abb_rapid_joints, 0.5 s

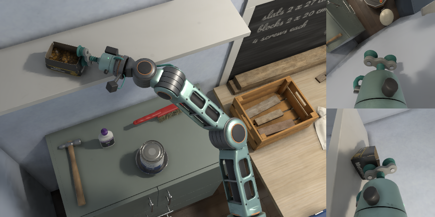R joints 132 51 82 55 31 -6 7, 736 -486 721, 99 13 7, -6 -1 100, 40. L joints 157 -4 2 63 35 -95 -32, 556 247 570, 0 0 -100, 0 100 0, 40. Torso joints 740. Camera 315 -31 1530, 15 -43 -89, -92 -39 3
T_ROB_R: MoveAbsJ [131.6,50.6,82.1,55.5,30.6,-6.3,7.1], vmax, fine, tool0;
T_ROB_R: g_MoveTo 40.0;
T_ROB_L: MoveAbsJ [157.3,-3.8,1.9,63.2,35.3,-94.8,-32.0], vmax, fine, tool0;
T_ROB_L: g_MoveTo 40.0;
Set_torso [740.2];

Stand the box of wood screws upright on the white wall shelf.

T_ROB_R: MoveAbsJ [141.3,61.3,82.5,71.6,39.9,-2.3,9.6], vmax, fine, tool0;
T_ROB_L: MoveAbsJ [157.1,-3.7,1.8,63.0,35.2,-94.8,-32.0], vmax, fine, tool0;
